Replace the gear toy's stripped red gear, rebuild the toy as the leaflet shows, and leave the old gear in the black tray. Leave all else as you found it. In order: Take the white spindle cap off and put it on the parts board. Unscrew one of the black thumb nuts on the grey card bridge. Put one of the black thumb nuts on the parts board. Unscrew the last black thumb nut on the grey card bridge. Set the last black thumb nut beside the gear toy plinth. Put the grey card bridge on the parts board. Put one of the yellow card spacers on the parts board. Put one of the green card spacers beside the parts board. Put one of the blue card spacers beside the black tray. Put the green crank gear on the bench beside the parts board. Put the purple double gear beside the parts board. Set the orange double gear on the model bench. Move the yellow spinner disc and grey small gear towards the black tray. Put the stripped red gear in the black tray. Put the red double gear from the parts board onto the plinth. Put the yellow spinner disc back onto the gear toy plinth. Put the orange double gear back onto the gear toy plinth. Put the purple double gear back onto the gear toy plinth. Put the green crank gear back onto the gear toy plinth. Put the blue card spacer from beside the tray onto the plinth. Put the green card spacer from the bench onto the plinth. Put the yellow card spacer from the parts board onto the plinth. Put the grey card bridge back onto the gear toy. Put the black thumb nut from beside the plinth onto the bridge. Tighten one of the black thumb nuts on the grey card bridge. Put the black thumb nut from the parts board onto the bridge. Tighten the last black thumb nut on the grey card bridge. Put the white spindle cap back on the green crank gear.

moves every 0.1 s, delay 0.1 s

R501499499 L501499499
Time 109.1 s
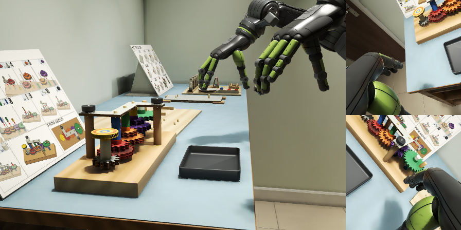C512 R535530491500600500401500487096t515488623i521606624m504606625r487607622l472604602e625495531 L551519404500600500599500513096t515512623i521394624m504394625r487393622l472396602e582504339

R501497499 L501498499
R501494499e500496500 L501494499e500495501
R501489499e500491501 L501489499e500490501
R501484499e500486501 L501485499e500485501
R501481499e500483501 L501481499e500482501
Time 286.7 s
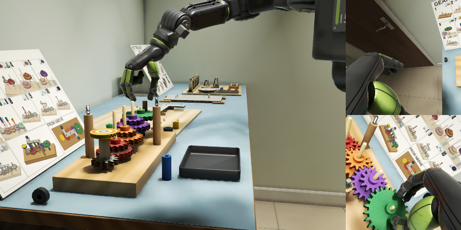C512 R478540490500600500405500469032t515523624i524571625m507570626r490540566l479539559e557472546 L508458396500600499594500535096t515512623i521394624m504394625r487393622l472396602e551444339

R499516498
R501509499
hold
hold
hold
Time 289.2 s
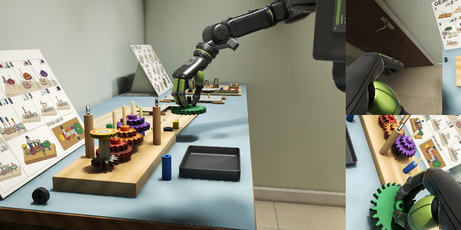C512 R514550509499600500415499447014t516533623i524562624m506562625r490542556l478542551e600473549 L508458396500600499594500535096t515512623i521394624m504394625r487393622l472396602e551444339

R515538507500495500500e500507500
R508531502500497500500e492508501
R504522500501498500500e490507501
R502514499501499500500
R502506499
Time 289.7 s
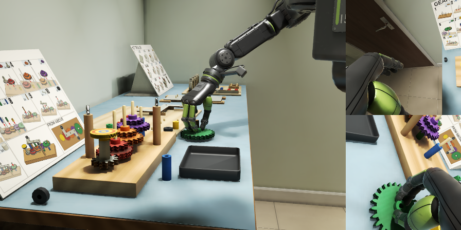C512 R519565511500600500418500442014t516533623i524562624m506562625r490542556l478542551e598476549 L508458396500600499594500535096t515512623i521394624m504394625r487393622l472396602e551444339

hold
R501499499
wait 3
Rt500507498i499498499m500496498
Rt500501500i500500501m500499500
Rt500498500i500502500m500502500
Rt500496500i500504500m500504500
Rm500504500
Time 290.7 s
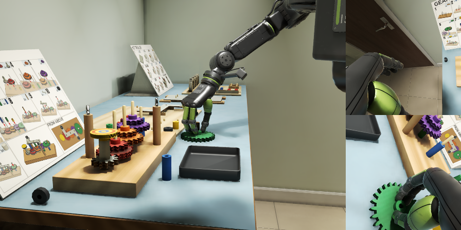C512 R519566511500600500418500442017t516531624i524563625m506563625r490542556l478542551e597477549 L508458396500600499594500535096t515512623i521394624m504394625r487393622l472396602e551444339

Ri500502500
Rt500498500
hold
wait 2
R501494498t500499500
R502486498
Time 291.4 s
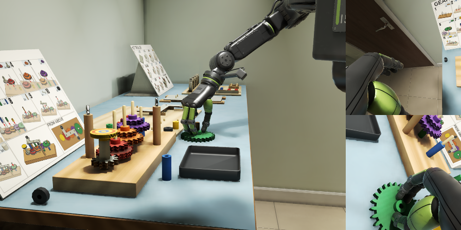C512 R519566511500600500418500442024t516528623i524566624m506567625r490542556l478542551e597476549 L508458396500600499594500535096t515512623i521394624m504394625r487393622l472396602e551444339

R498476495500502500500t500498500i500501500m500501500r500499504l500499501
R490468490500505500500t499498501i500502501m500502501l501498505e502495500
R480465483500507500500t499498501i500503501r500497504l500499504e492502501
R473465477500507500500r500499505l501498504e481505503
R469467473500506500500l501499504e470505504
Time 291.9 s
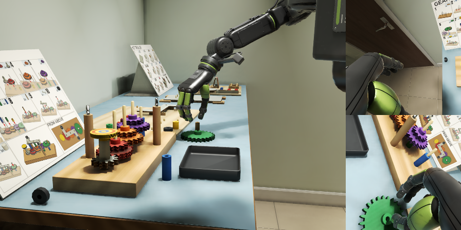C512 R514553507500600500415500448028t515525624i524568625m506568625r490541561l478540555e598475549 L508458396500600499594500535096t515512623i521394624m504394625r487393622l472396602e551444339

R468470471500505500500r500501503l501499504e462505503
R468472469500505500500r500500502l500500502e455502501
R467473467500505500500l500500501e450498499
R466474465500506500500e445494495
R465476465500506501500e444491490
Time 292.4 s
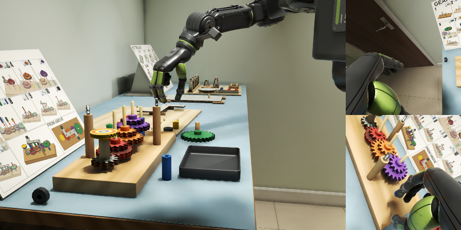C512 R496537491500600500410500456029t515525624i524569625m506569626r490540565l479539559e576476550 L507459396500600499594500535096t515512623i521394624m504394625r487393622l472396602e551444339

R465479466500506501500
R465483469500507500500
R472491475500507500500
R484503483500506501500
R494507491500504501500
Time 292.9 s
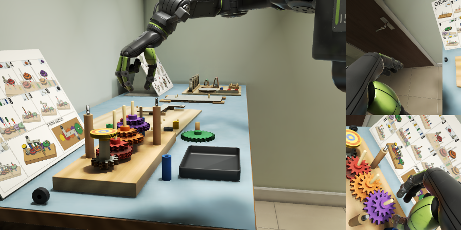C512 R476528474501600500405501468029t515525624i524569625m506569626r490540566l479539559e547469543 L507459396500600499594500535096t515512623i521394624m504394625r487393622l472396602e551444339

R499504497
hold
hold
hold
R501509498
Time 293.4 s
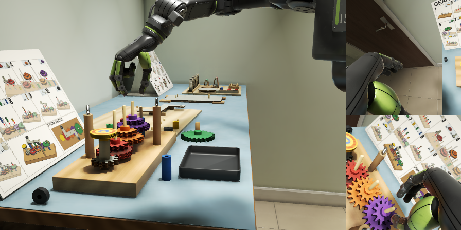C512 R474530472500600500404500471029t515525624i524569625m506569626r490540566l479539559e543469541 L508458396500600499594500535096t515512623i521394624m504394625r487393622l472396602e551444339

R501519498
R502525500
R501526501
R502522500
R503516499
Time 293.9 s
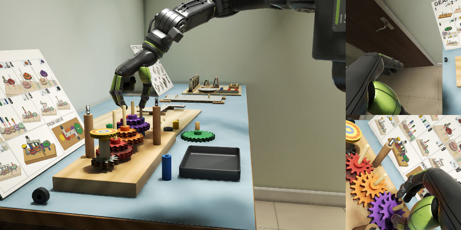C512 R474542472500600500404500471029t515525624i524569625m506569626r490540566l479539559e541470539 L507459396500600499594500535096t515512623i521394624m504394625r487393622l472396602e551444339

R502508500
hold
Rm501501500
hold
Rt500506500i500494500m500495500
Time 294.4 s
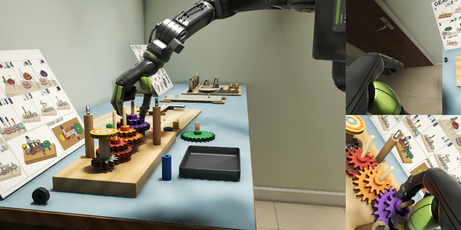C512 R475545472500600500404500471029t515525624i524569625m506569625r490540566l479539559e540471539 L508458396500600499594500535096t515512623i521394624m504394625r487393622l472396602e551444339

R500499500t500510500i500490500
R499499501500501500500t500505500i500495500m500495500
R499499501i500494500m500495500
R500499501500500500500t500502499i499497499m500499499
Rt500509498i499495499m500498499r500500499l500500499
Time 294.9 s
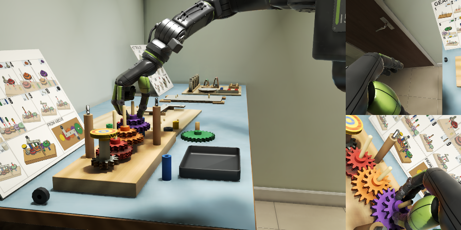C512 R474545473500600500404500472018t516530625i524562626m506562625r490540566l479539559e540471539 L508458396500600499594500535096t515512623i521394624m504394625r487393622l472396602e551444339

R501498500t501516496i498493498m500496498r500500497l500500498
R501492499t501517495i498492497m500495498l501500497
R501484499t501517495i498491497m500495498r500500497
R501476498r500500497l501501497
R500471498i499490497
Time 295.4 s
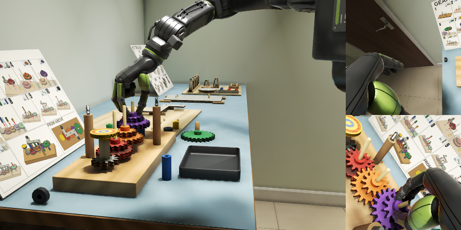C512 R474543473500600500404500472014t516532624i524562626m506561624r490540562l479539556e541470539 L507459396500600499594500535096t515512623i521394624m504394625r487393622l472396602e551444339

R500469499r500500497l500500498
R500469500l500500498
R500469500500501500500t502516494i498491497r500501497l500500498
R498470503500503500500
R492478514500509500500
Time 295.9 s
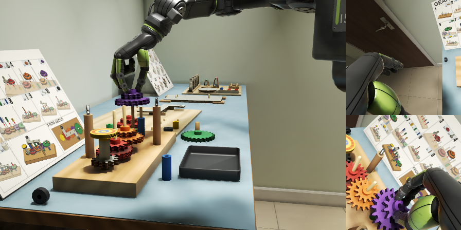C512 R473526473500600500404500473014t515532624i524562626m506561624r491541558l479540553e544469541 L508458396500600499594500535096t515512623i521394624m504394625r487393622l472396602e551444339

R486487527500514500500m499494498r499501499l500501499
R480497537500515500500
R477505541500513500500
R478512542500511500500r500501499l500501499
R479515542501510501500
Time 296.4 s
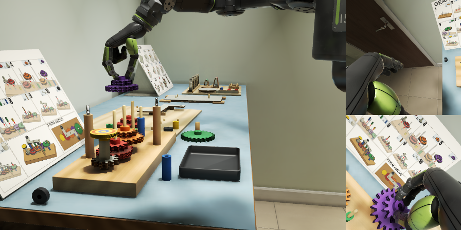C512 R465523488500600499400500494014t515532624i524562626m506561625r490542557l479541552e547469542 L508458396500600499594500535096t515512623i521394624m504394625r487393622l472396602e551444339

R480516541501509501500
R480516540500509501500
R480517540500509500500
R480518539501508500500
R479520538501508501500e486497492 Le499501502
